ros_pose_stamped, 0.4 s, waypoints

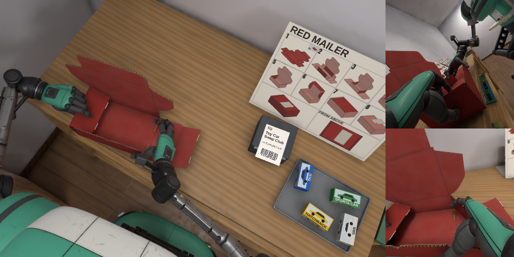R 409 172 51, 10 76 -64, 99 -13 -1, 96, tips 15 -21 117, 25 111 120, 3 127 113, -14 119 114, -28 111 98. L 393 380 61, 11 -61 -78, -11 78 -62, 30, tips 14 -12 124, 16 -67 125, 6 -47 70, -10 -41 61, -21 -40 55. Base. Camera 200 -77 960, 31 13 -94, 43 -90 2
right_pose: {position: {x: 0.4090, y: 0.1715, z: 0.0510}, orientation: {x: -0.683, y: -0.594, z: -0.318, w: 0.283}}
right_gripper: {position: 0.0960}
right_thumb: {thumb_x: 0.0146, thumb_y: -0.0206, thumb_z: 0.1169}
right_index: {index_x: 0.0247, index_y: 0.1106, index_z: 0.1195}
right_middle: {middle_x: 0.0026, middle_y: 0.1267, middle_z: 0.1135}
right_ring: {ring_x: -0.0137, ring_y: 0.1193, ring_z: 0.1141}
right_little: {little_x: -0.0281, little_y: 0.1111, little_z: 0.0975}
left_pose: {position: {x: 0.3927, y: 0.3798, z: 0.0608}, orientation: {x: -0.068, y: 0.942, z: -0.326, w: 0.034}}
left_gripper: {position: 0.0297}
left_thumb: {thumb_x: 0.0144, thumb_y: -0.0124, thumb_z: 0.1245}
left_index: {index_x: 0.0156, index_y: -0.0671, index_z: 0.1247}
left_middle: {middle_x: 0.0062, middle_y: -0.0472, middle_z: 0.0697}
left_ring: {ring_x: -0.0100, ring_y: -0.0413, ring_z: 0.0605}
left_little: {little_x: -0.0212, little_y: -0.0399, little_z: 0.0548}
base: {forward: 0.0000, left: 0.0000, turn_left: 0.000}

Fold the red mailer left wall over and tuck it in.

right_pose: {position: {x: 0.4094, y: 0.1720, z: 0.0488}, orientation: {x: -0.686, y: -0.588, z: -0.317, w: 0.288}}
right_thumb: {thumb_x: 0.0156, thumb_y: -0.0214, thumb_z: 0.1173}
right_index: {index_x: 0.0228, index_y: 0.1150, index_z: 0.1175}
right_middle: {middle_x: 0.0035, middle_y: 0.1183, middle_z: 0.1166}
right_ring: {ring_x: -0.0126, ring_y: 0.1169, ring_z: 0.1156}
right_little: {little_x: -0.0280, little_y: 0.1112, little_z: 0.0978}
left_pose: {position: {x: 0.3919, y: 0.3861, z: 0.0528}, orientation: {x: -0.066, y: 0.907, z: -0.416, w: 0.027}}
left_gripper: {position: 0.0167}
left_thumb: {thumb_x: 0.0152, thumb_y: -0.0236, thumb_z: 0.1240}
left_index: {index_x: 0.0153, index_y: -0.0632, index_z: 0.1242}
left_middle: {middle_x: 0.0062, middle_y: -0.0443, middle_z: 0.0704}
left_ring: {ring_x: -0.0100, ring_y: -0.0408, ring_z: 0.0615}
left_little: {little_x: -0.0212, little_y: -0.0398, little_z: 0.0562}
base: {forward: 0.0001, left: -0.0002, turn_left: 0.000}
